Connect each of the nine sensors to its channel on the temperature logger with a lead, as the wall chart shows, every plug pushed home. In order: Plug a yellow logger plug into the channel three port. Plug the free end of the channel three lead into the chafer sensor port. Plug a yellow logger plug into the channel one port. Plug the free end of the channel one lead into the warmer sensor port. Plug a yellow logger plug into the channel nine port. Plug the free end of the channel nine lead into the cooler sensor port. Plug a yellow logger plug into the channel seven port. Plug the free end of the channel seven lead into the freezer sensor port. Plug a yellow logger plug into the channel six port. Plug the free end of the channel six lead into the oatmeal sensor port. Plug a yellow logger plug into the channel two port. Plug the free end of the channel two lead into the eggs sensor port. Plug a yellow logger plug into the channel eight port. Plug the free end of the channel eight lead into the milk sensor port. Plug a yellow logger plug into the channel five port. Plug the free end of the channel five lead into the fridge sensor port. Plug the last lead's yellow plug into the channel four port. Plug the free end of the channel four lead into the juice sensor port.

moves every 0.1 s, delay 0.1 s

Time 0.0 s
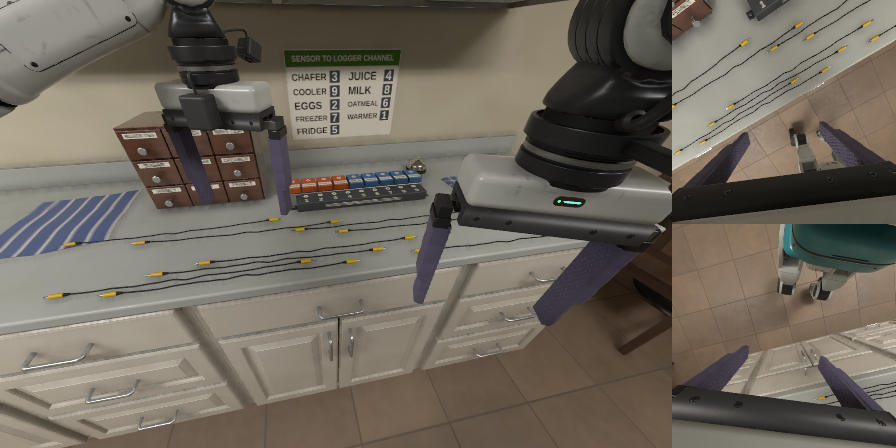C537 R540564290500600500402500520128e607522265 L461554330500600500598500480128e400515297 E512538

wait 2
R498501499500500501500
R496502498499500503500
R493502497498501505500e504499496
R491503496497501507500e506499494
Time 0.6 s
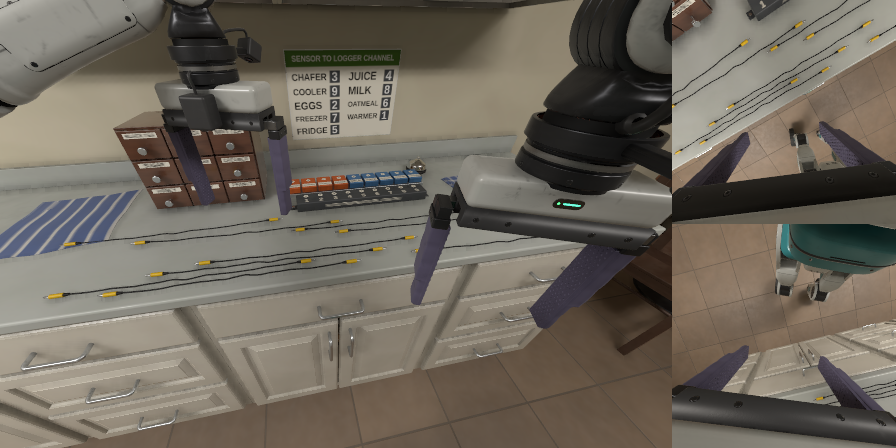C537 R538565289495600498402495521128e607522265 L461554330500600500598500480128e400515297 E512538

R488503495497502509500e508502493
R485503495496502512500e509503492
R482502494495503514500e510504491
R480500494495504515500e511503489
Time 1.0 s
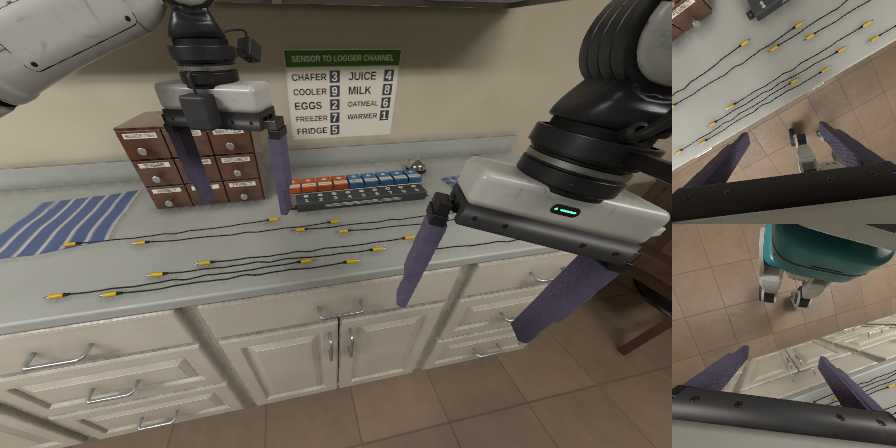C537 R531566286476597492406479526128e611523261 L461554330500600500598500480128e400515297 E512538

R478498495495506517500e512503487
R476494497494507520500e514505485
R475490499494508522500e514505484
R475486502494510523500e515506482
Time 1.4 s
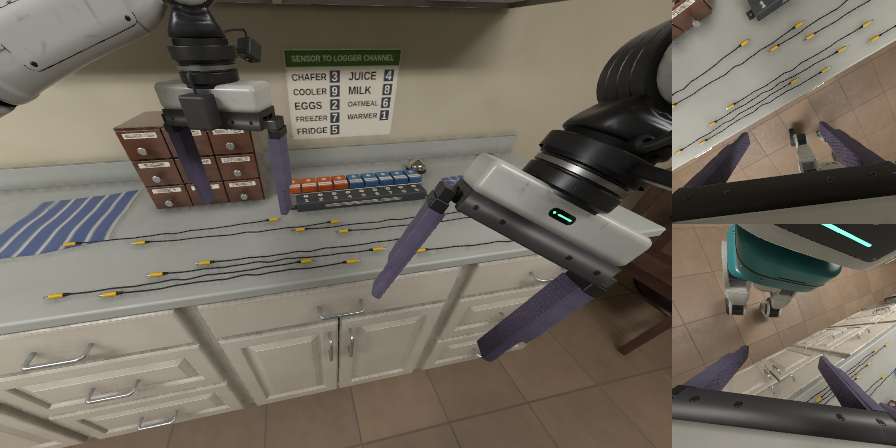C537 R522563285451586489417458537128e617525255 L461554330500600500598500480128e400515297 E512538

R476481507494513524500e515505480
R479476513494515525500e515506479
R484471520494518527500e515506476
R491467527494521528500e515508474
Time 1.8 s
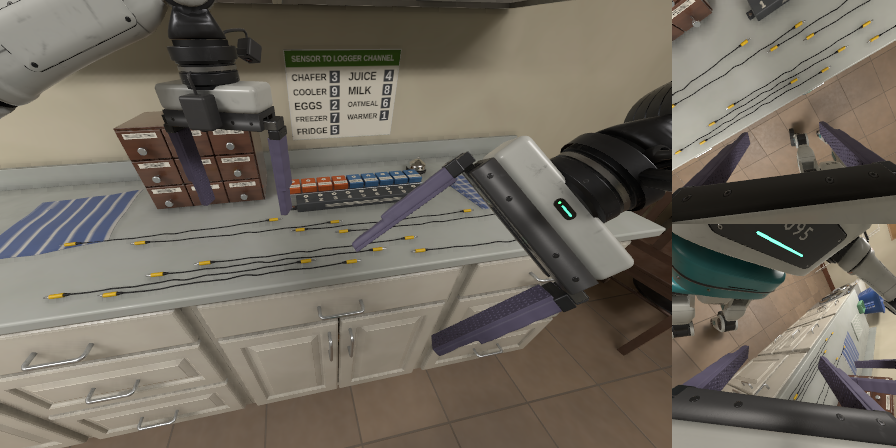C537 R512551292417556500455434560128e623527246 L460554330500600500598500480128e400515297 E512538

R500464535494523528500e514509474
R511464543494526527500e513508473
R524467550494529527500e512508471
R538471555494531526500e511509471
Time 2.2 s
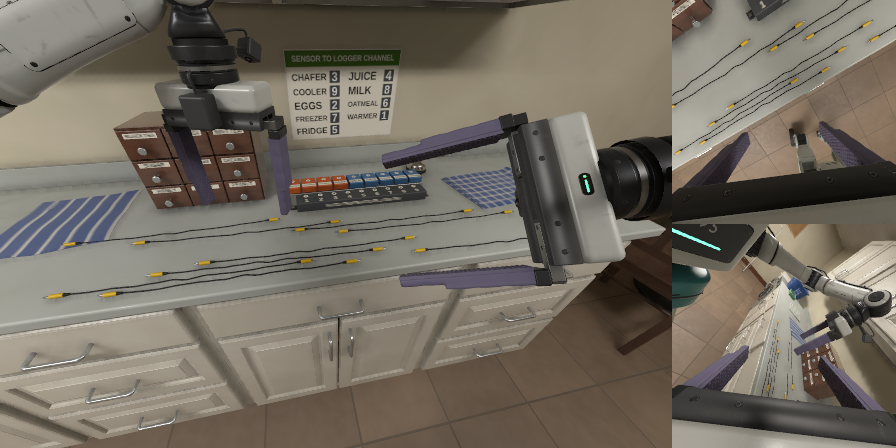C537 R519536312408521533511433574128e629530234 L461554330500600500598500480128e400515297 E512538

R554477557493534525500e510509469
R569486556492537524500e509509467
R584496551492539523500e506508467
R597509544490540521500
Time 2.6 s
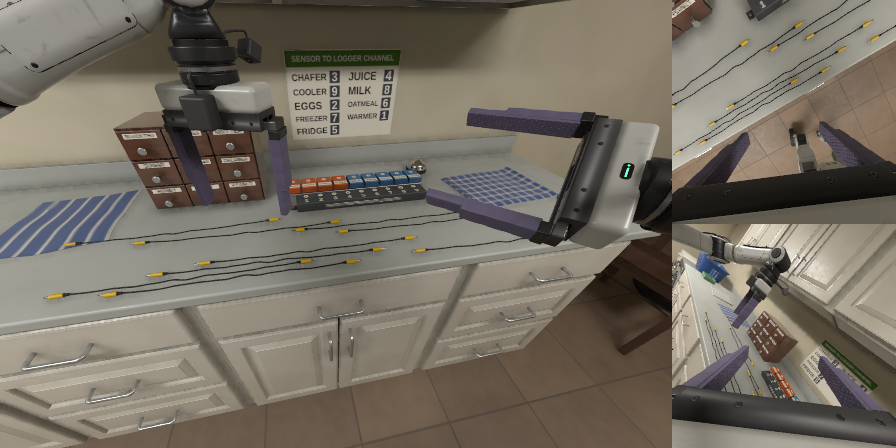C537 R546531334431500572564453561128e632534221 L461554330500600500598500480128e400516297 E512538

R606523533488541518500
R611535519487541517500
R612545504486541516500
R604550494485539515500
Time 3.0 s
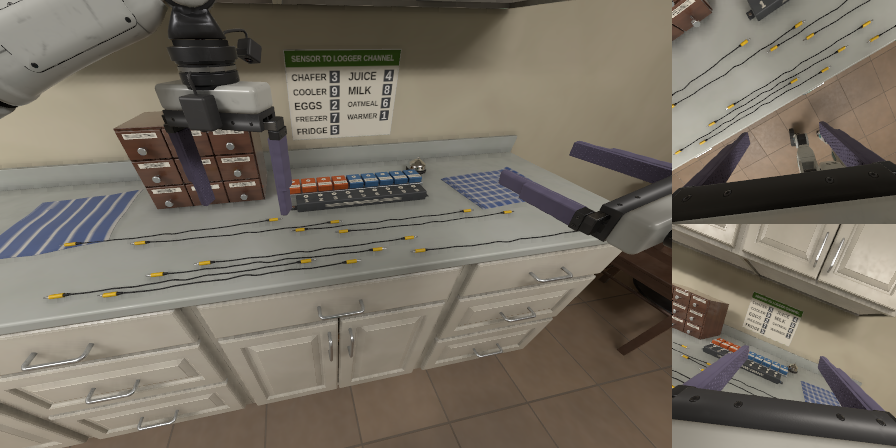C537 R594545343485506599597484515128e633538207 L461554330500600500598500480128e399515297 E512538

R589546490486536514500
R576540489489534513500
R567534487491533511500
R561530482493532509500e501495514 Le500501500
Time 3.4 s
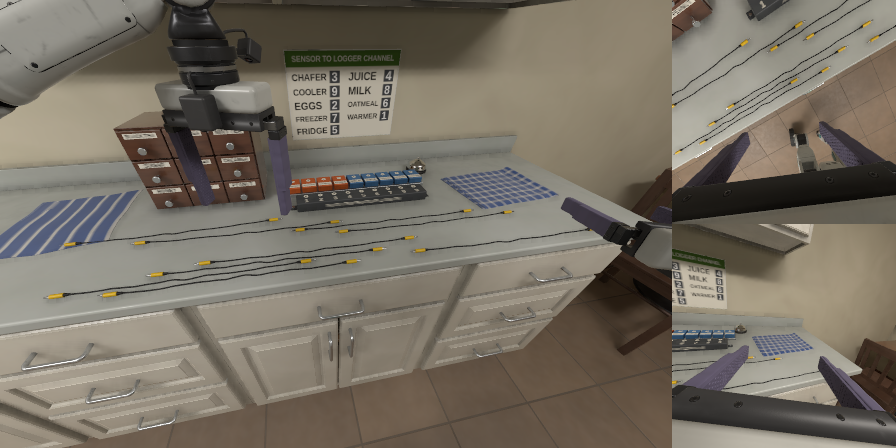C537 R633566336538527588591503460128e633539206 L461554330500600500598500480128e400515297 E512538

R555527475494530508500e500494513
R550522470495529506500e500497511
R543521466495528505500e499497511
R538516465496527503500e500497512
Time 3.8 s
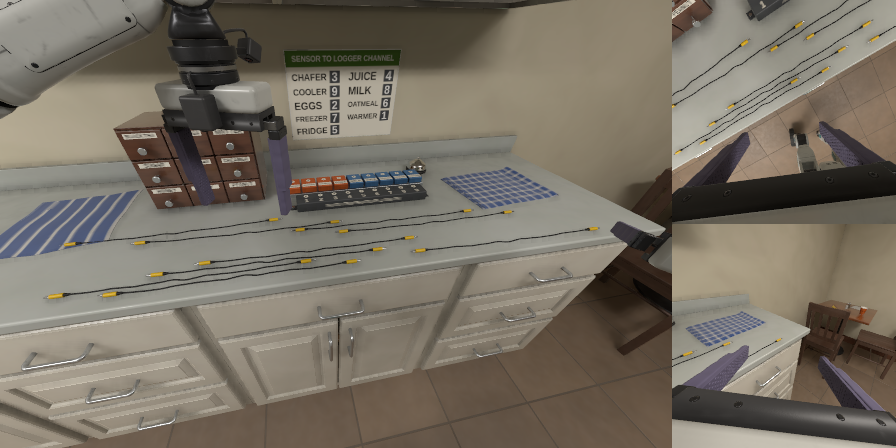C537 R655576322568538562565506425128e633538209 L461554330500600500598500480128e400516297 E512538

R532511465497525501500e500497511
R527509465498522500500e499497509
R522506467498520499500
R518504469498519499500
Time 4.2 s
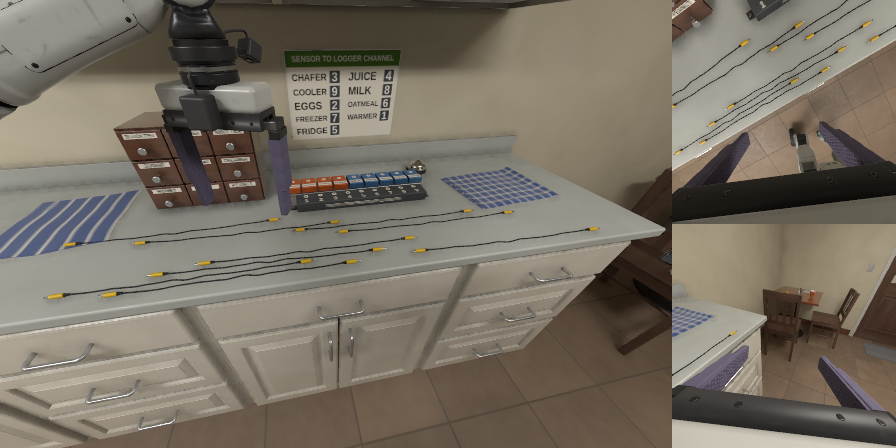C537 R665580308583540539541504409128e633537213 L461554330500600500598500480128e400516297 E512538

R514502471498517499500
R511500475499514498500
R508500478499512498500
R506500482499510498500e499496505
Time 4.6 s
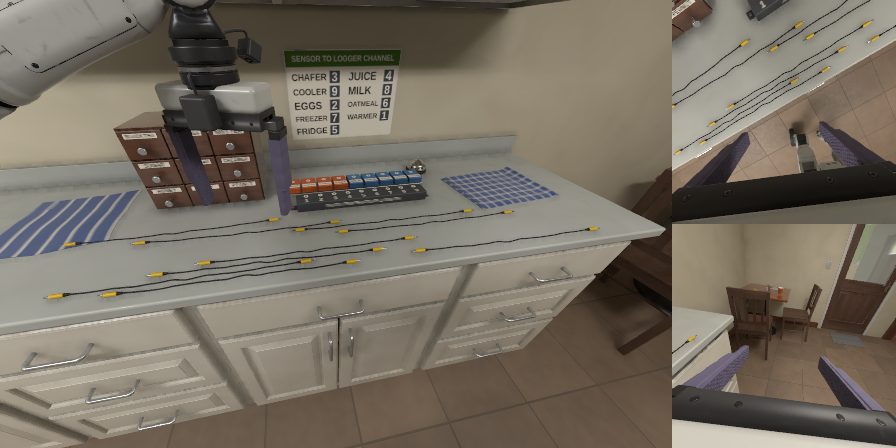C537 R671581295591538517518501402128e633537215 L461554330500600500598500480128e400516297 E512538

R504499487499507499500
R502498492499505499500
R501500495
hold
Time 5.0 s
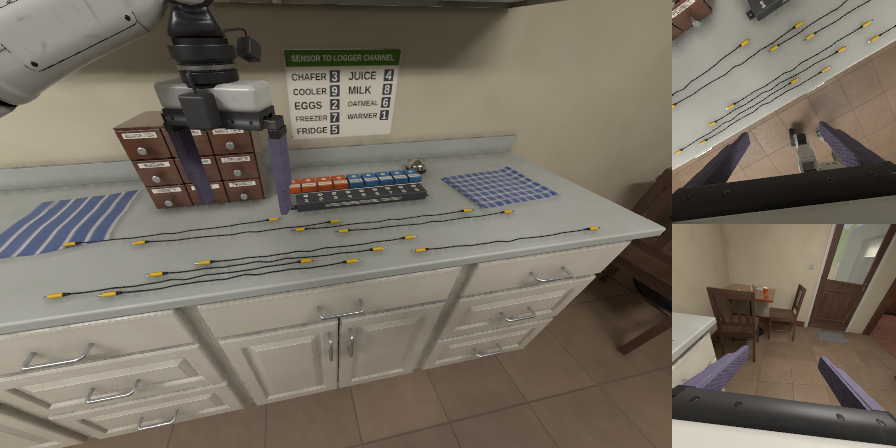C537 R672580292592537511512500401128e633536216 L461554330500600500598500480128e400515297 E512538

hold
hold
R500497500e500496500 L500497500e500496500
R500491500e500490500 L500491500e500490500
R500486500e500486500 L500486500e500486500
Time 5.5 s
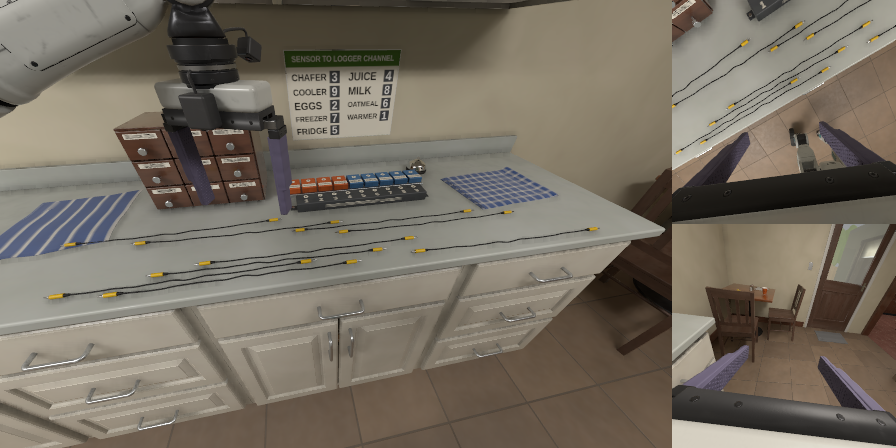C537 R672580292592537511512500401128e633536216 L461554330500600500598500480128e400515297 E512538

R500488500e500488500 L500488500e500488500
R500494500e500494500 Le500494500
hold
L500500500
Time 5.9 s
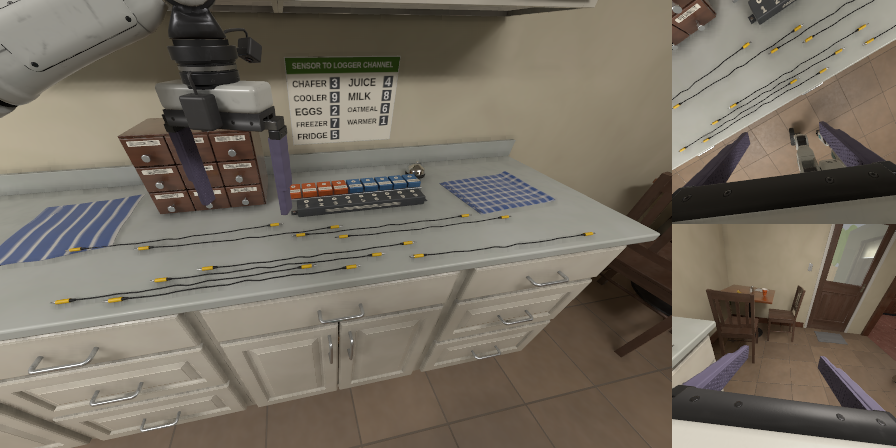C537 R672580292592537511512500401128e633536216 L461554330500600500598500480128e400515297 E512538

hold
hold
hold
B503500495
B507500486
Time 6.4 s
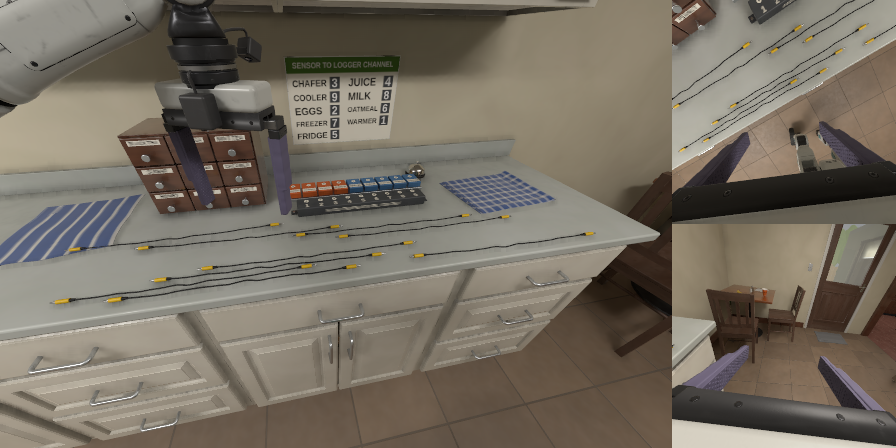C537 R672580292592537511512500401128e633536216 L461554330500600500598500480128e400515297 E512538

B513500475
R501501500 B518499465
L501500501 B523499456
R501501500 B527499448
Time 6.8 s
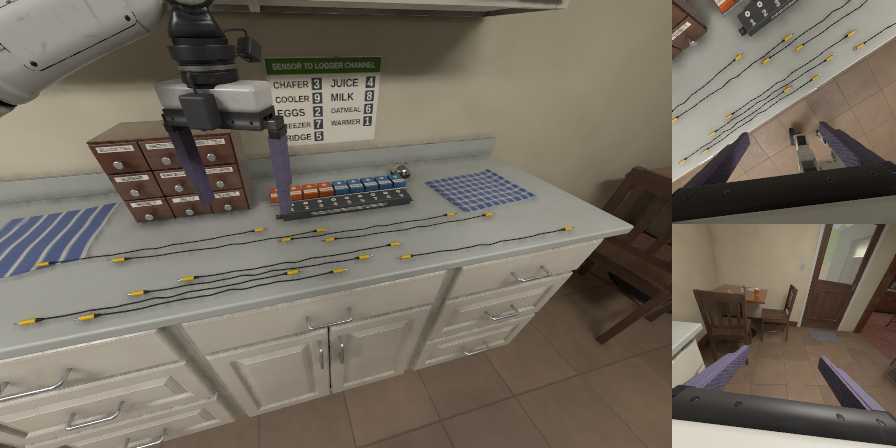C537 R672580292592537511512500401128e634536215 L461554330500600500598500480128e402515300 E512538

R501501500 B530499441
R501501499 L501501501 B533498435
B536497429
B539497425
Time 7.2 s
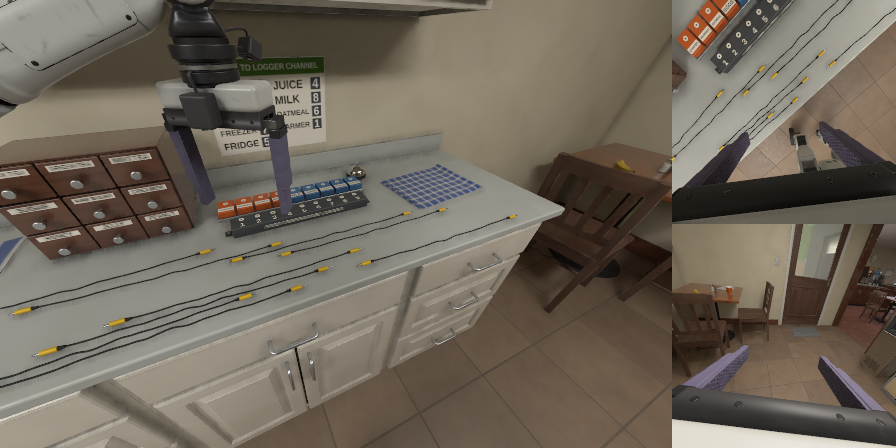C537 R672580291592537511512500401128e634536213 L461554330500600500598500480128e403515302 E512538

L501500500 B540497423
R500500500500501500500 B540497422
B540497421
B540497422
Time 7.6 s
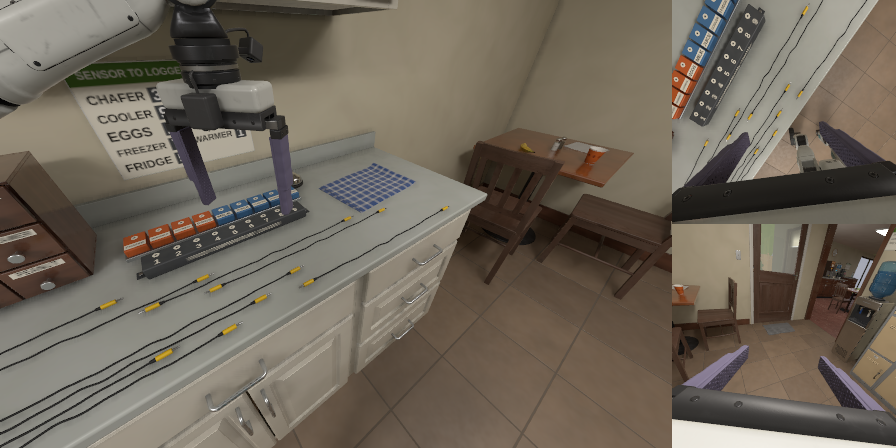C537 R672580291592537510511500401128e634536213 L461554330500600500598500480128e403515302 E512538

B538498426
B536498430
B533498435
B530498441
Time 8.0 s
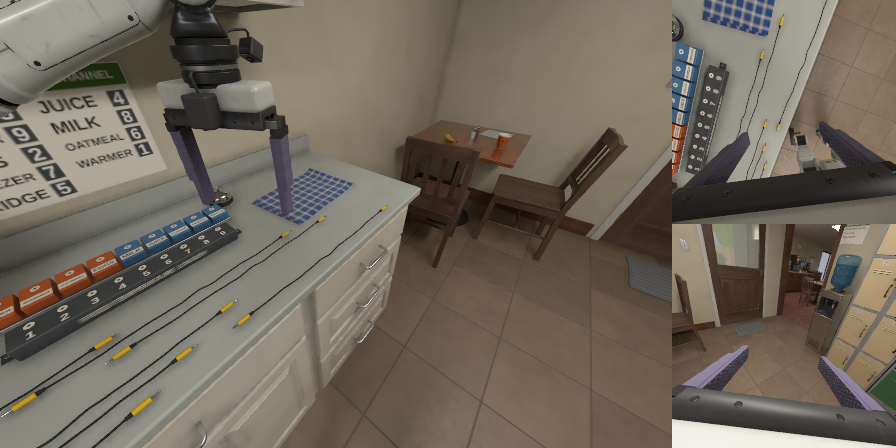C537 R672580291592537510511500401128e634536214 L461554330500600500598500480128e403515301 E512538

R500500500 B526499448
B522499457
R499499500 B518499466
R499499501 L499499499 B513500476
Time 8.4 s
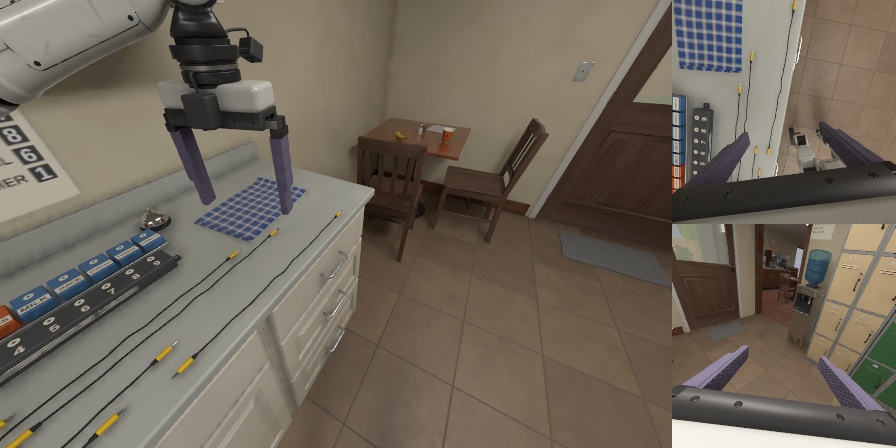C538 R672580291592538510511500401128e633536216 L461554330500600500598500480128e400515297 E512538

B507500486
R499499501 L498500499
B501500505
R500500500500499500500 B501500513
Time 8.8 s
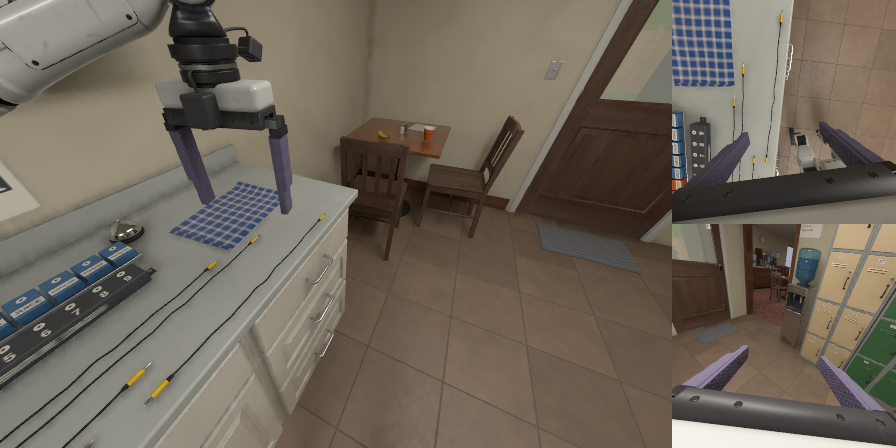C537 R672580292592537510511500401128e633535217 L461554330500600500598500480128e399515297 E512538

B503500521
L499500500 B504500528
R499499501 B505500535
B505500542
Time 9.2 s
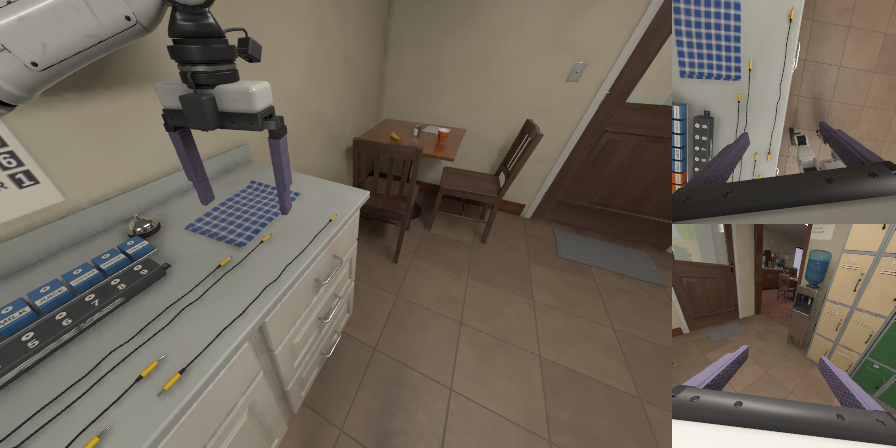C537 R672580292592537511512500401128e633536216 L460554330500600500598500480128e399515297 E512538

R499500501 L499500500 B506501549
B507501556
B508500561
B508500566
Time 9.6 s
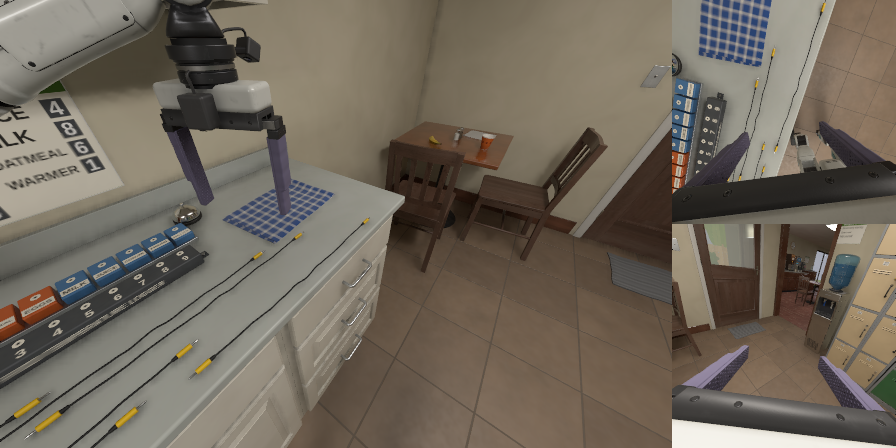C537 R671580292592537511512500401128e633535220 L460554330500600500598500480128e397515295 E512538

R500500500 L500500500 B508501570
B509501574
R499499501 B510501577
B510500580
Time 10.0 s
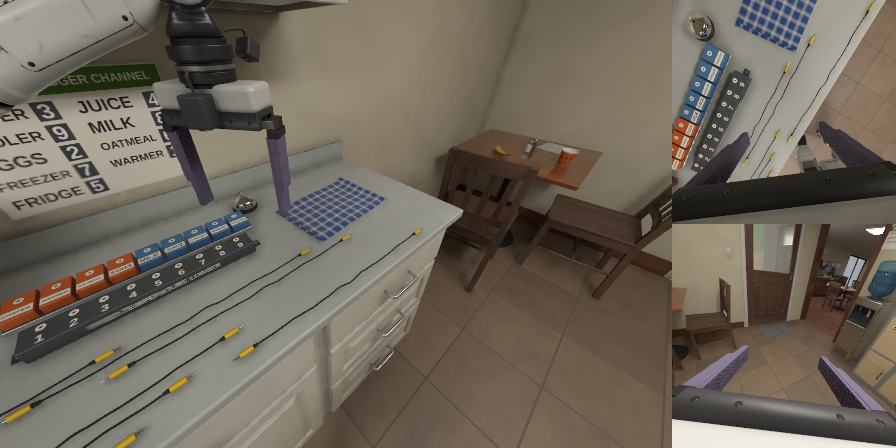C537 R671580292592537511512500401128e633535222 L460554330500600500598500480128e397515295 E512538

B510500581
B510501582
B510501582
L499500500 B510501581
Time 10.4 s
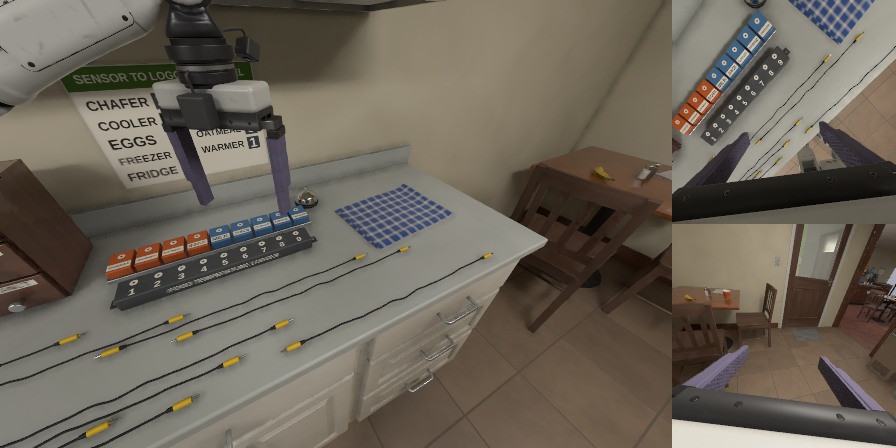C537 R671580293592538511512500401128e633535222 L460554330500600500598500480128e396515294 E512538

B510501579
B509501577
B509500574
B509500571
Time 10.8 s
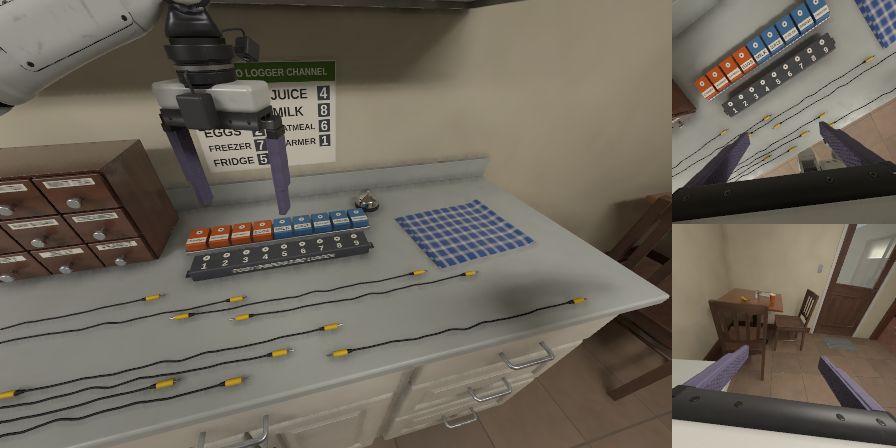C538 R671580293592537511512500401128e633535221 L460554330500600500598500480128e397515295 E512538

B508501566
B507501561
L500500500 B507500556
R500500499 B506500550
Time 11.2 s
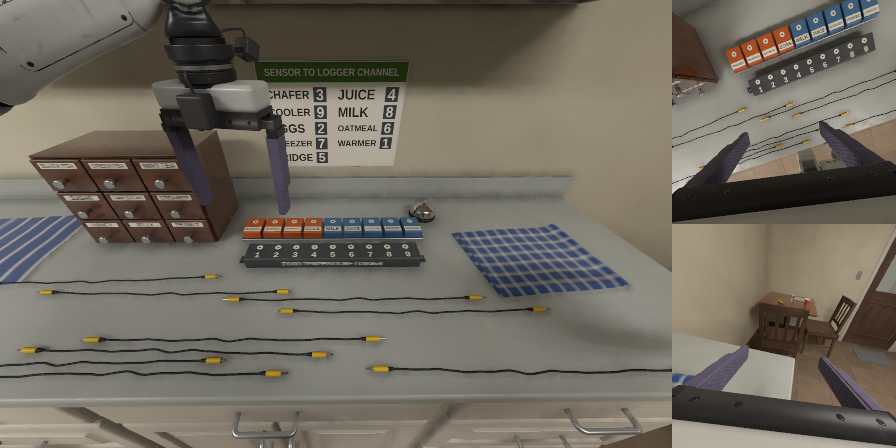C537 R671580293592537511512500401128e633535220 L460554330500600500598500480128e398515295 E512538

R501501499 B505500543
B505500536
B504500529
R501500499 L501500500 B503500521
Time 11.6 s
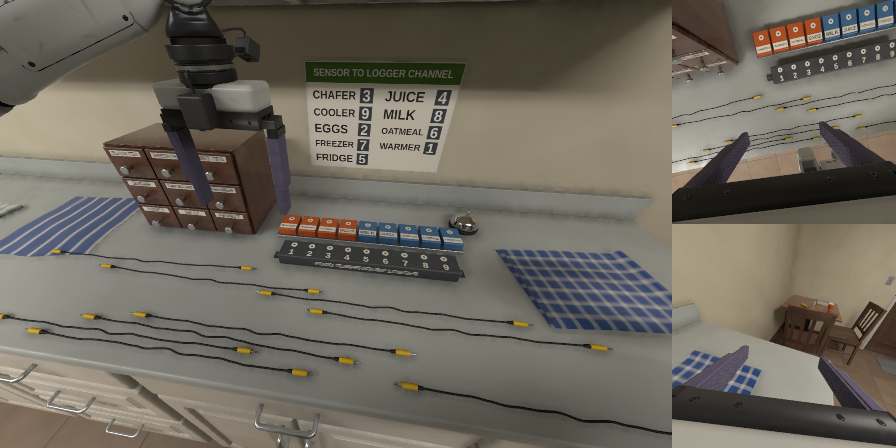C537 R672580292592537511512500401128e633535217 L460554330500600500598500480128e399515297 E512538

B501500513
R501500498 L501500500
L501500500
hold
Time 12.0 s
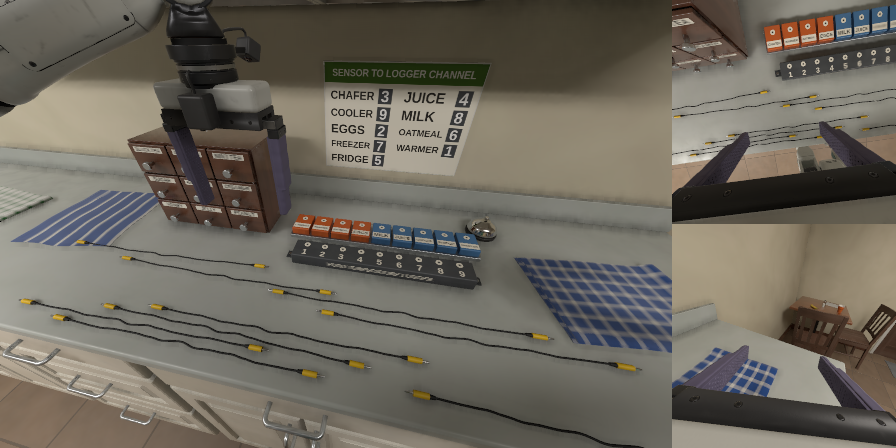C537 R672580292592537511512500401128e633536216 L460554330500600500598500480128e400515297 E512538

hold
hold
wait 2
E494506
E477524
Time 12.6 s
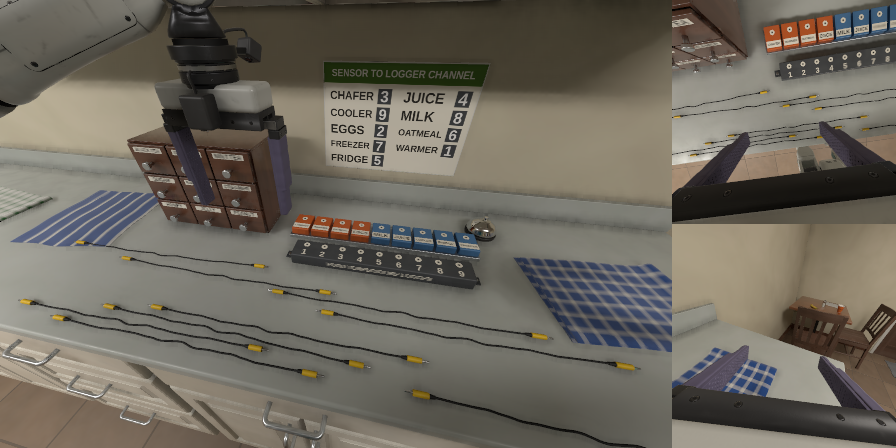C538 R672580292592537511512500401128e633536216 L460554330500600500598500480128e400515297 E512538

E459544
E452551
E464538
hold
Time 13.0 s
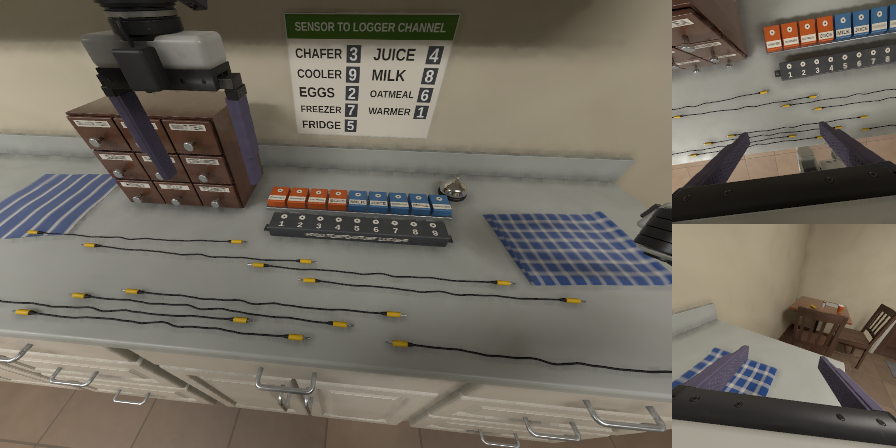C548 R658576324589537527529500404128e633531242 L443550324500600500600500497128e389511281 E501548

hold
hold
hold
hold
hold
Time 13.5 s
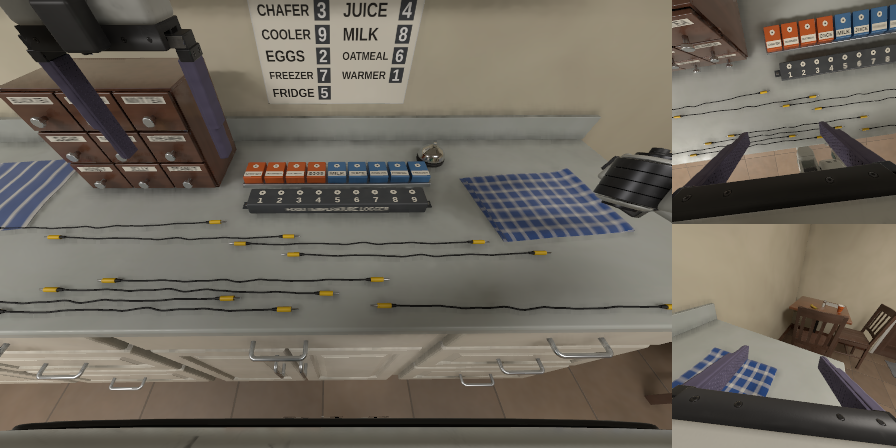C550 R655575328588537529532500405128e632531246 L440549323500600500600500500128e387511278 E500550

R493506499499503504460 L494508498498494498460e493501494
R486513498499507509460 L488515497495488495460e487503489
R482516498498509511460 L485519497494486493460e485508488
R481517497498509512460 L485521497494485493500
